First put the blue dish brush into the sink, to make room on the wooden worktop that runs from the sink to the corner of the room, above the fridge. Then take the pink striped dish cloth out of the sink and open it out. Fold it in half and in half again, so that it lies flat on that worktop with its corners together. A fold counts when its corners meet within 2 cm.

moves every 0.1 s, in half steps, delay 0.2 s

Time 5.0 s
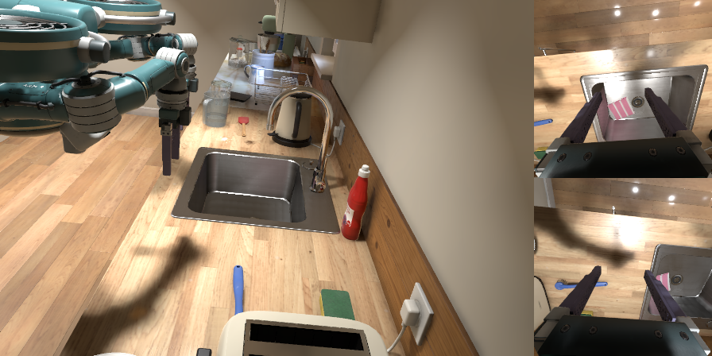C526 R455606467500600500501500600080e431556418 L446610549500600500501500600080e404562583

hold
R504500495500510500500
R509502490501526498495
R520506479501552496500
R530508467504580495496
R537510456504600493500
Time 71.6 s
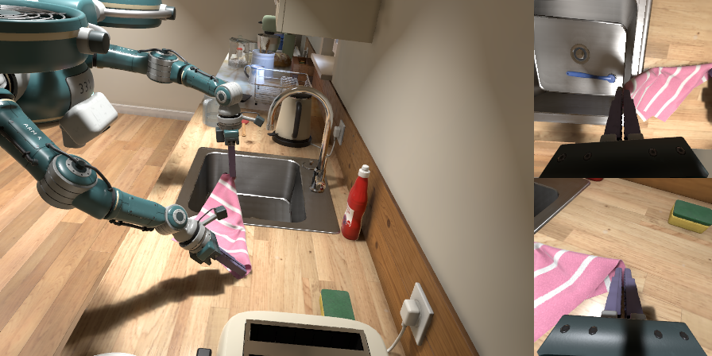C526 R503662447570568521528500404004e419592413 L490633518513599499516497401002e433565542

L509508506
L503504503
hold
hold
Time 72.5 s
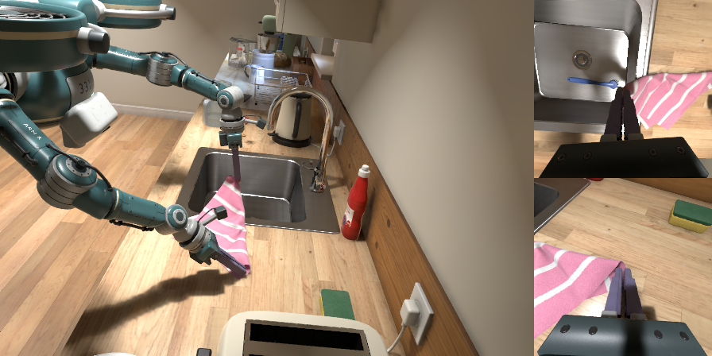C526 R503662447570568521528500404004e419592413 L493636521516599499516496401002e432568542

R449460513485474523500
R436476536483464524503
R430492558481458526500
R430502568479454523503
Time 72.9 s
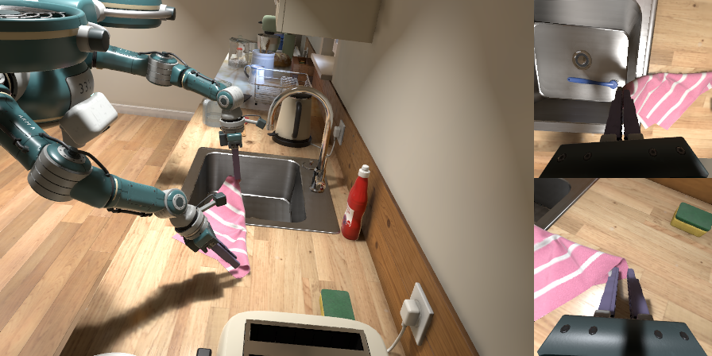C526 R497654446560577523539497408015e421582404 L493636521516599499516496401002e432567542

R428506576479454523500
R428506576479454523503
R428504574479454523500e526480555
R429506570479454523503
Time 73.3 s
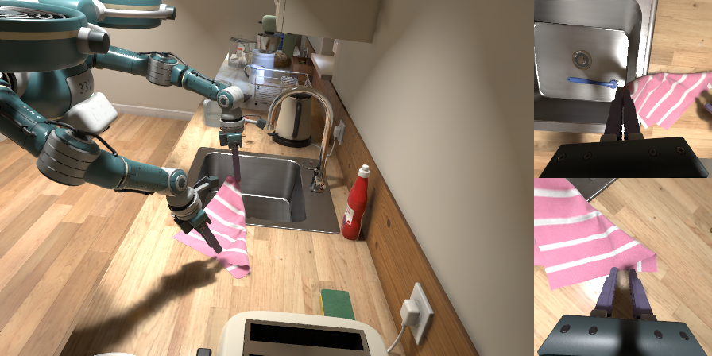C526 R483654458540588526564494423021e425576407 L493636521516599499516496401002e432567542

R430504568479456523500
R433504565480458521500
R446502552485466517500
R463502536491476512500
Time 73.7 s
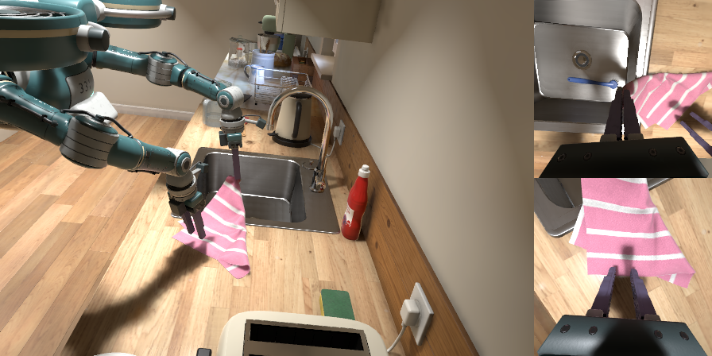C526 R470655472518596522585496447027e430573418 L493636521516599499516496401002e432567542

R481502516494490507500
R494500507497496503500
R499500502
hold
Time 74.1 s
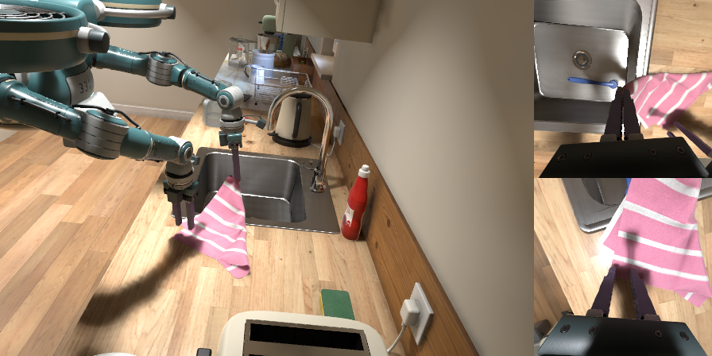C526 R462655480506599516593500463027e431573427 L493636521516599499516496401002e432567542

hold
R500508500501502498500
R498518501501504498496
R495528503502506499500
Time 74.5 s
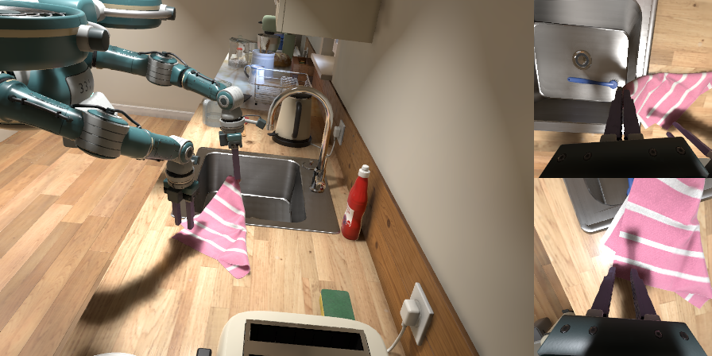C526 R461655480506599516593500463027e431573428 L493636521516599499516496401002e432567542

R497534503502506501500
R498532501
R499524502
R500516500
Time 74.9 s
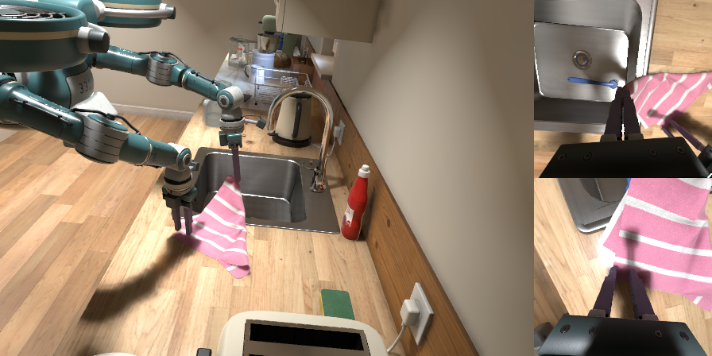C526 R461661480507598516592500460023e430576429 L493636521516599499516496401002e432567542

R502510501
R500504500
hold
hold
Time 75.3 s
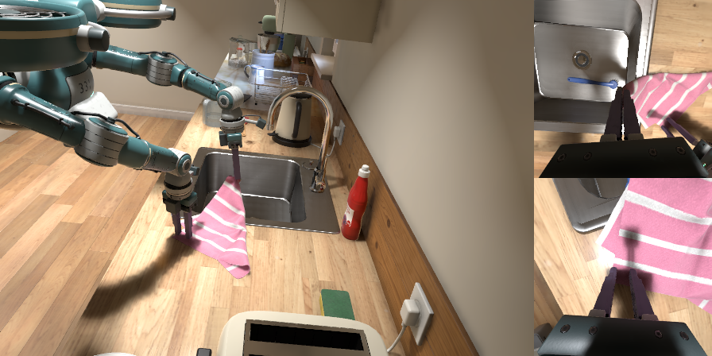C526 R461664481507598516592500460023e429579430 L493636521516599499516496401002e432567542

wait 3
R498504499500500500490
R498506499500500500490
R498506499500500500490
hold
hold
R499506498500500500493
R499506498500500500493
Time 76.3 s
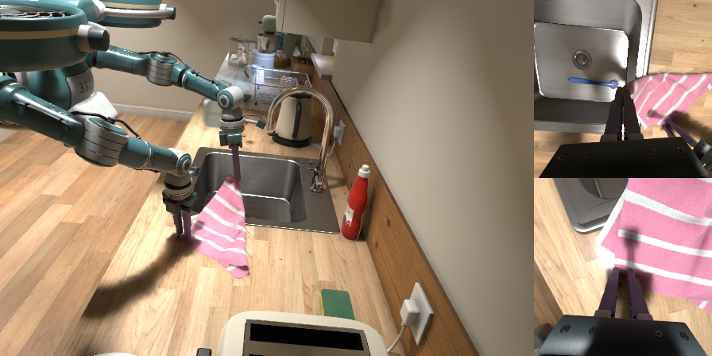C526 R461664481507598517592500460014e429579430 L493636521516599499516496401002e432567542

R499506498498500499493
R499506498498500499493
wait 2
R499506498500500500495
hold
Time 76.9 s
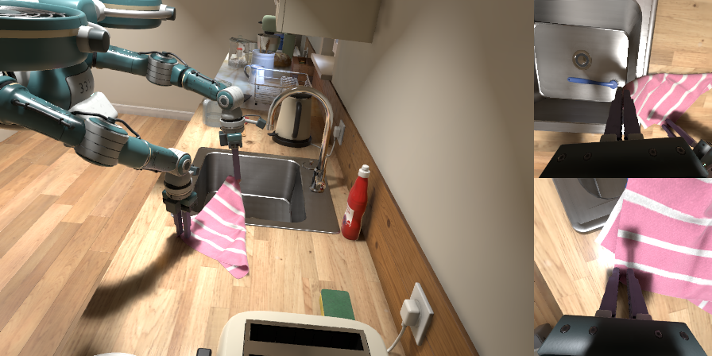C526 R461664481507598516592500460009e429579430 L493636521516599499516496401002e432567542

hold
R499504498
R499500498
R499492498
R498476499
R500464500
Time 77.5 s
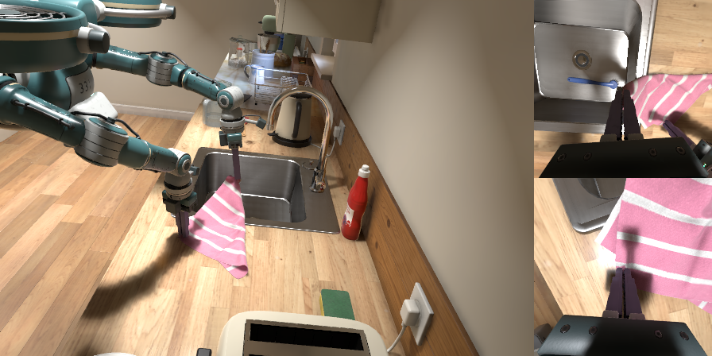C526 R461664481507598517592500460002e429578430 L493636521516599499516496401002e432567542

R502470501
R500486500
hold
hold
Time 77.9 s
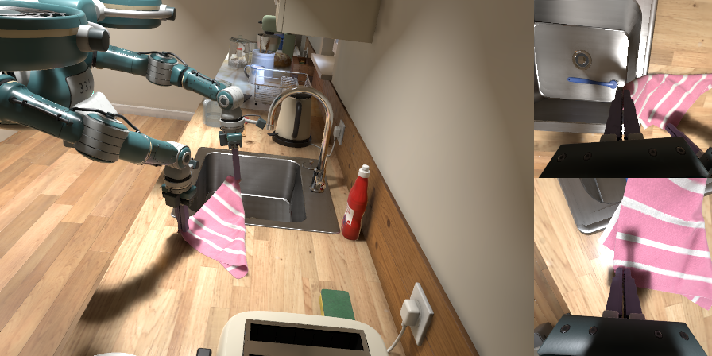C526 R461658480507598516592500460002e430575428 L493636521516599499516496401002e432567542

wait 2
R503494497 L502494499
R510484492498498499500 L505488497
R521468485496496499500 L510476492499498496500
R529454479494494498500 L513466491498496493500
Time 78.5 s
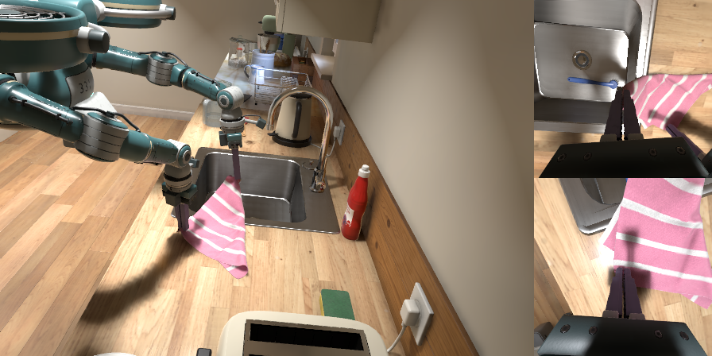C526 R461658480507598516592500460002e430575428 L493636521516599499516496401002e432567542

R538440473494494498500 L518454488496496491500
R544430468492492498500 L522446487496496491500e504468499
R547426465492490498500 L525442486497496489500
R547424463490490497500 L525442486497496489500
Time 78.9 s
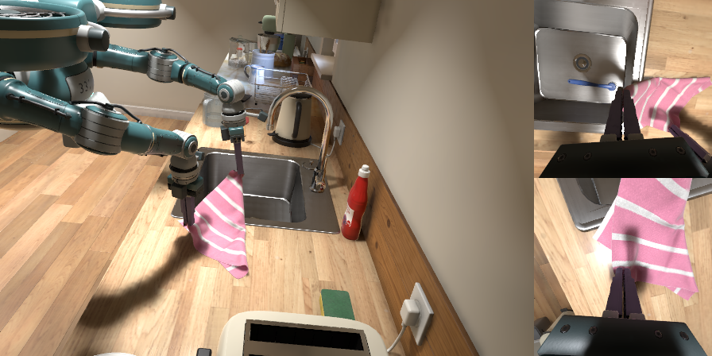C526 R466649477508599514593498463002e432570426 L495629519520598498517494402002e433565542

R547424465490492497500 L523442485497496489500
R547424465490492497500 L523442484497496489500
R547424465492490498500 L524444482497494489500
R547426463492490498500 L524448480497494489500
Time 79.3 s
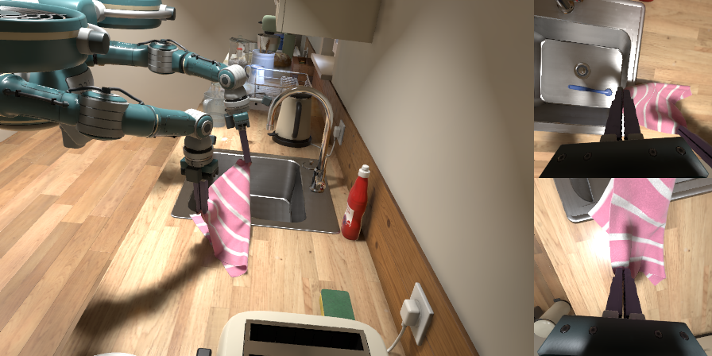C526 R475635470509599508595494469002e433562426 L500618516527596496519491402002e433559542

R549430457490490491500 L525450476495496488500
R552436454491490481500 L524452471492496483500
R554444448489490472500 L525458468489496480500
R554448446491490466500e491484448 L524462465487496478500
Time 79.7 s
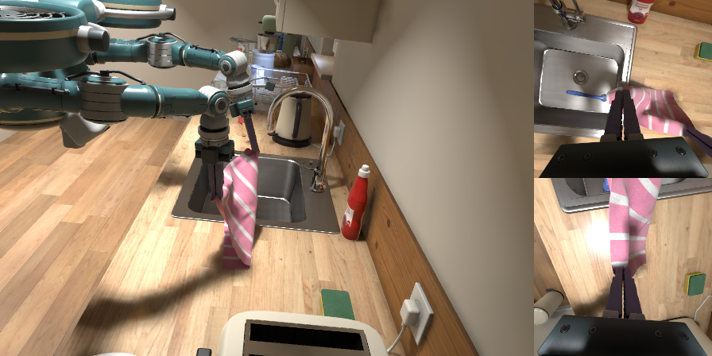C526 R484620462511599504596490475002e433556428 L505608512534594495522487403002e433554539

R555448444490488462500e491496442 L525464461486496475500
R556448445490488460500e491504444 L525466461486496475500
R556448445490488460500 L526468459486496475500
R555448442492490462500 L526468459486496475500
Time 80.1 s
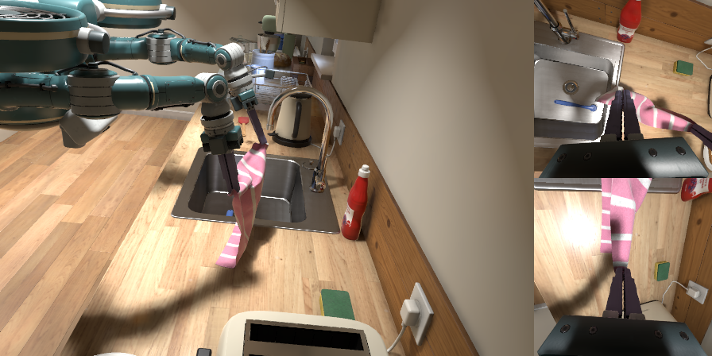C526 R495609452531595499594469484002e432552419 L509600505548587489522476405002e433552540

R555446442490488462500e481502449 L524468457486496475500
R555446444490488462500e482508454 L524468457485496477500
R554448446490488462500 L524468457485498477500
R552448446492490462500 L524468459485498477500
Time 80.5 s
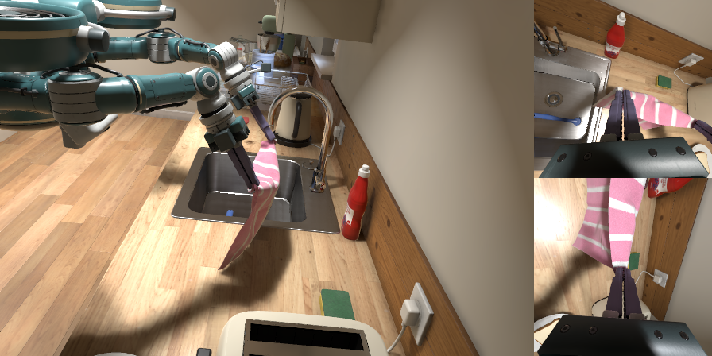C526 R506599441555584496583445493002e429552410 L514593498562577483520464409002e433552541

R547452451493490465500 L521470462487496478500
R538458459494492469500 L517474467489496480500
R529470471496494478500 L514482479494498486500
R517482482495496486500 L509488488496500491500
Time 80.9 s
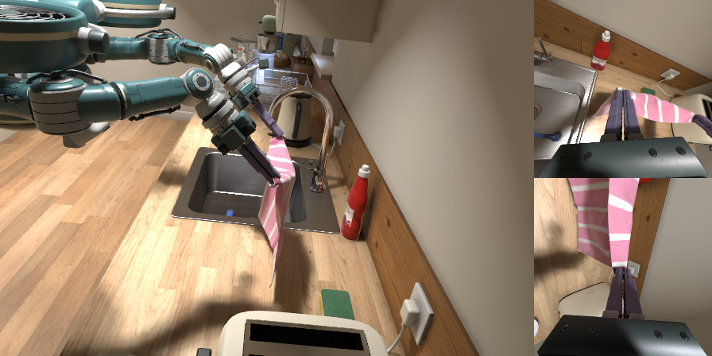C526 R515589431574567497568426503002e425553402 L519587489573565478516453413002e433552539

R509492490
R503498497 L501498498
hold
hold
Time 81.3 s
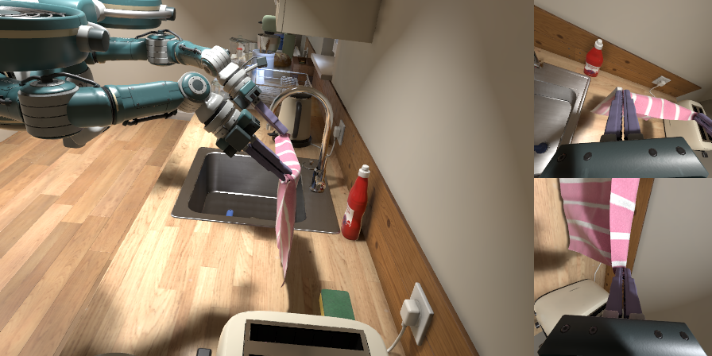C526 R519585426581559497559420507002e424553399 L521585486577559477513449415002e433553538

hold
hold
hold
hold
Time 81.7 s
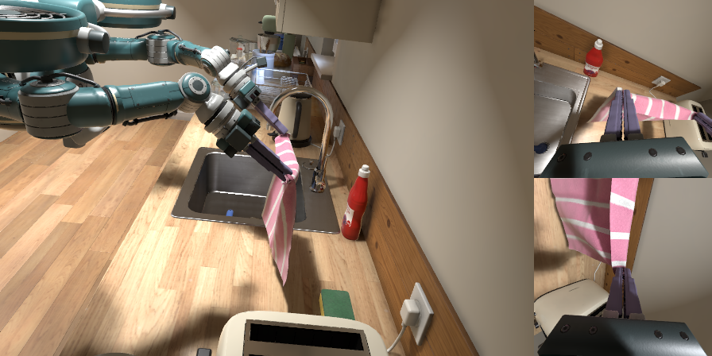C526 R520585426581559497559420507002e424553399 L521585486577559477513449415002e433553538

hold
hold
hold
hold
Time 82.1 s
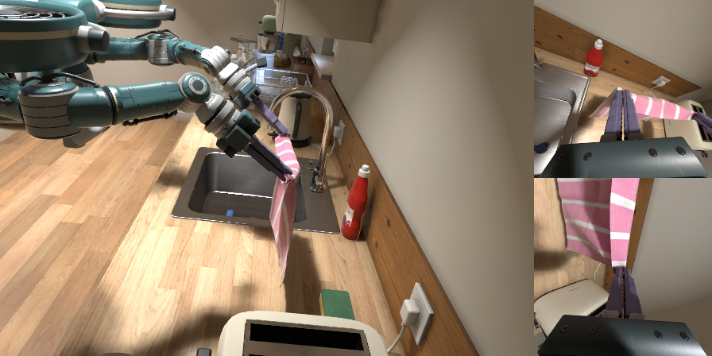C526 R520585426581559497559420507002e424553399 L521585486577559477513449415002e433553538

hold
hold
hold
hold
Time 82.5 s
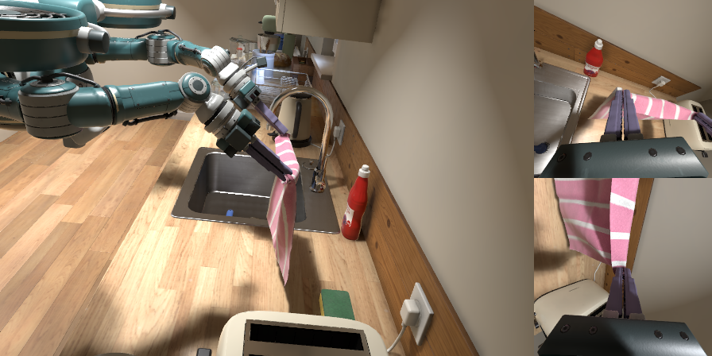C526 R520585426581559497559420507002e424553399 L521585486577559477513449415002e433553538

hold
hold
hold
hold
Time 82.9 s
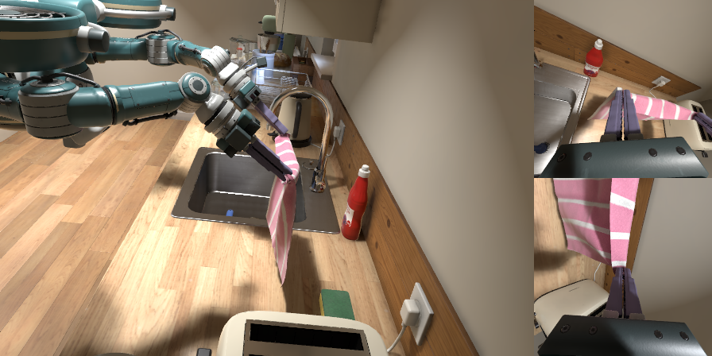C526 R520585426581559497559420507002e424553399 L521585486577559477513449415002e433553538

hold
hold
hold
hold
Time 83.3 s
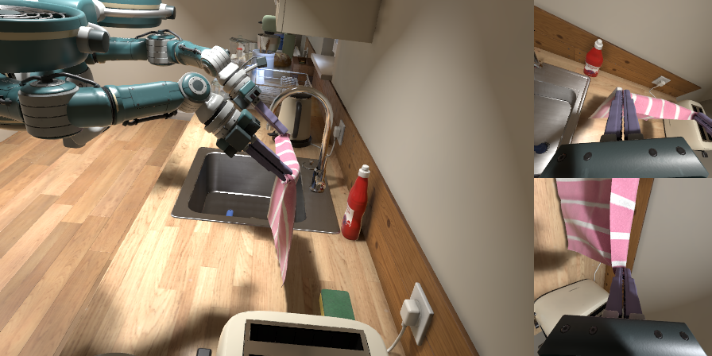C526 R520585426581559497559420507002e424553399 L521585486577559477513449415002e433553538

R498506499501500504500 L498506499501500504500
R494516500502500509500 L494516500501498511500
R488532499501500519500 L487532501505498520500
R480546499501500527500 L479546502507500527500
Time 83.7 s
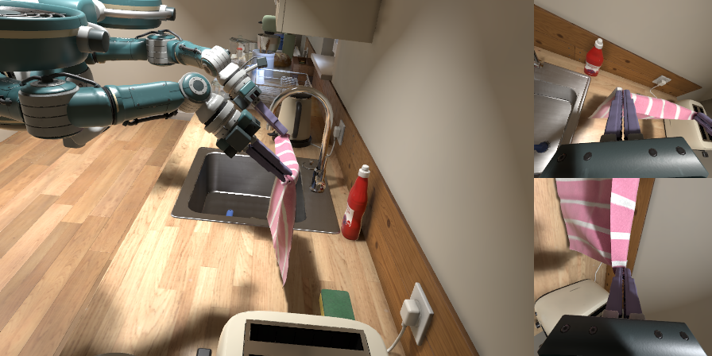C526 R519585426580560497560421507002e424553400 L520585486576560477514450414002e434553538

R466556501502500532500 L465556501509500529500e500498484
R452560501501500527500 L452562501510498525500
R440562500500500523500 L437562502511498520500
R432562500502500517500 L431562502510498515500
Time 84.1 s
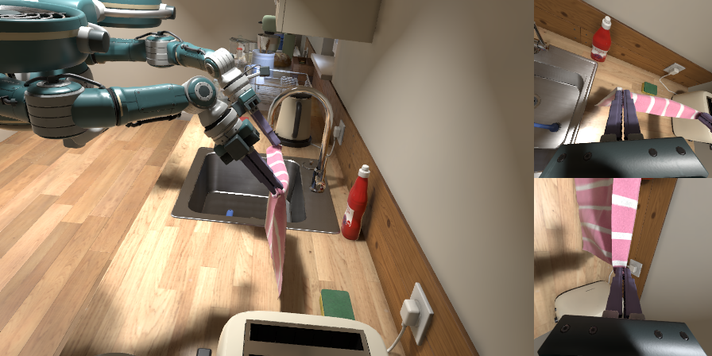C526 R515594427568573498573432506002e425554401 L515594487565573480522457413002e434553534

R427562501502500515500 L427560503509498513500
R425560500501500513500 L425560500509498513500
R425558500501500513500 L425560502509498511500
R425558500501500513500 L425558502509498511500
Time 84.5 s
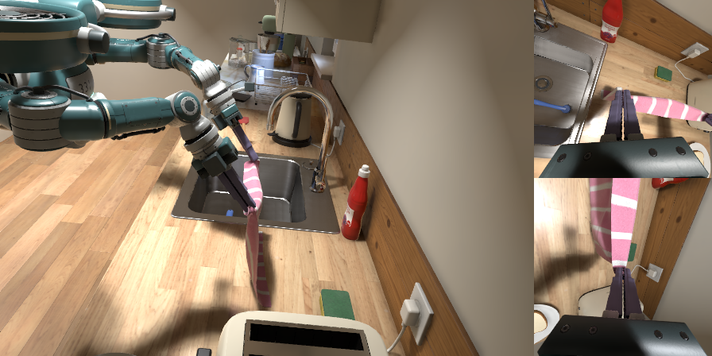C526 R501606427560580499580440506002e421557396 L502606487558580486527465410002e434555538

R425560500503500513500 L425558500509498511500
R427560501503500513500 L427558501511498513500
R425562500502500517500 L425560500510498515500
R425562500501500521500 L425562502507498519500
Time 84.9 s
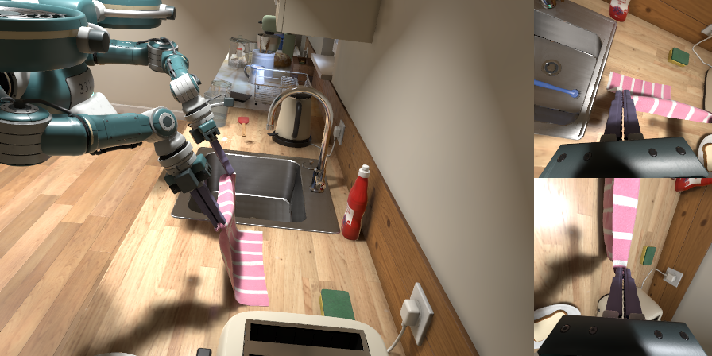C526 R487618427553585499584447505002e416560389 L488617487552585492531473409002e433558542

R425562500500500523500e488510491 L425564500506498522500
R427564501500500523500e488510491 L425564500506498522500
R427564501500498523500 L425564500506498522500
R427564501500500523500 L427562501506500522500e499524487
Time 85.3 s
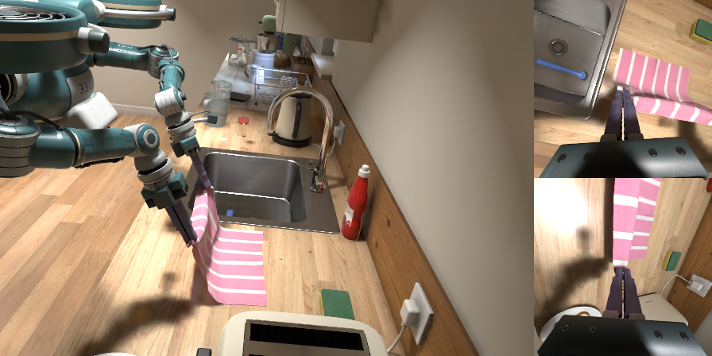C526 R472630427542591500591458505002e412564386 L473630487542591498535482408002e433562541

R430562499500500523500 L431562502506500522500e498522491
R436558499500500523500 L435556501504500522500
R442554501500500523500 L442554501503500519500
R446550502500500523500 L446550500501500519500
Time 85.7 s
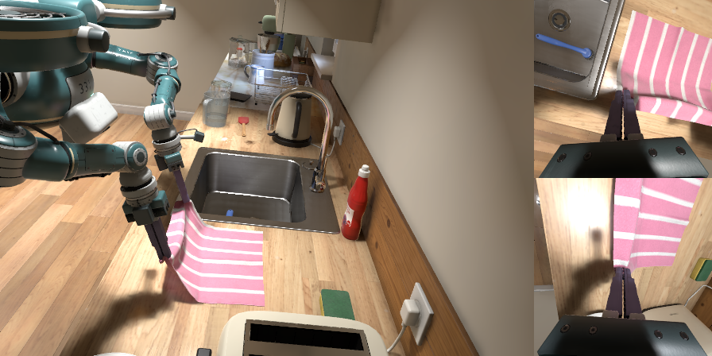C526 R459642427528596500596472505002e410567385 L459642488528596502537491408002e433567539

R448550502500500523500 L448550500499500518500
R448550500502500523500 L448548500499500518500
R454546502501500521500 L452546501500500516500
R460538502501500519500 L457540499500500515500
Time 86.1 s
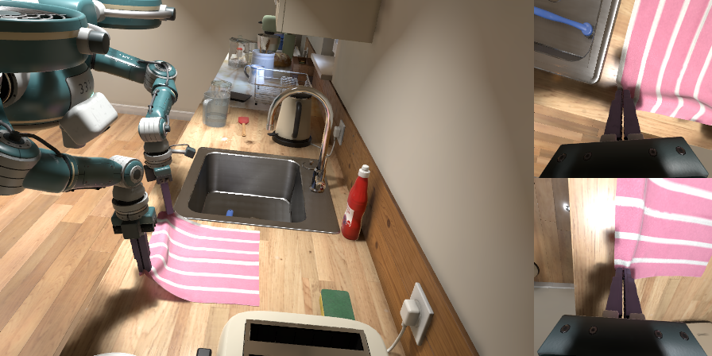C526 R448652427513599500599487505002e410570386 L449652488516599502538496408002e432573538

R468528502500500515500 L469530500501500511500
R480518499499500510500 L479518501500500506500
R490510499 L492508500
hold
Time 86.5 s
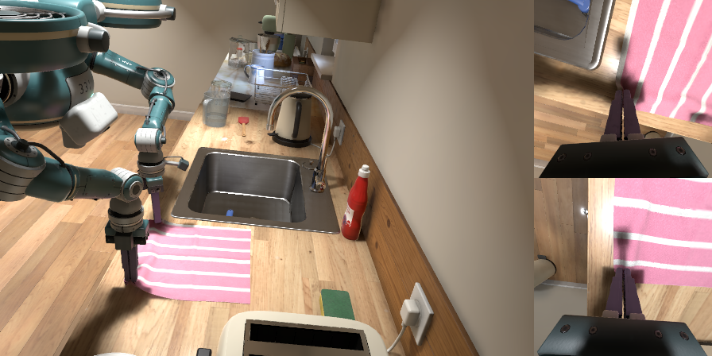C526 R441659427502600500600498505002e411574387 L441659488507600503538500408002e430578537

hold
L500500500
hold
L499500502
R499500498 L497502503
R497502495 L496502505501500502500
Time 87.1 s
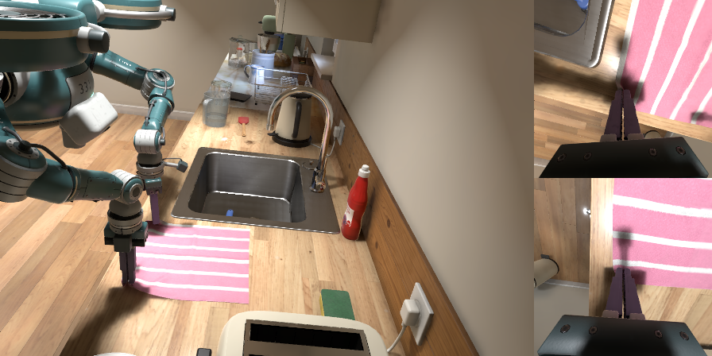C526 R440660427500600500600500505002e411574387 L441659488507600502538500408002e430579537

R496504493 L496502507
R493506494 L496506505
R493512496 L495512505
R494516498 L493518502
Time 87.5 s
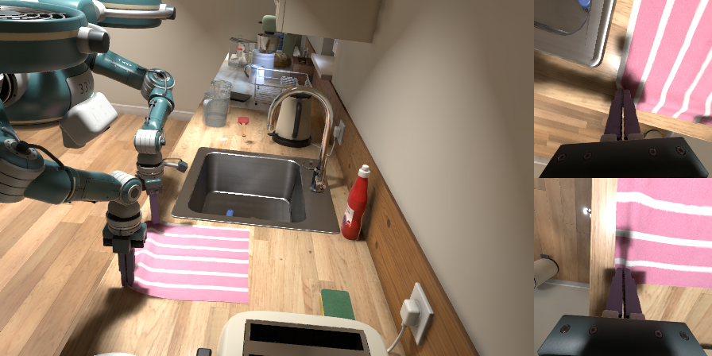C526 R440660426501600500600499505002e410574387 L440660489506600503538501408002e430579538

R498516499 L496518501
R500514500 L498516499
R500510500 L500510500
R496506499500500500512 L499506502500500500512
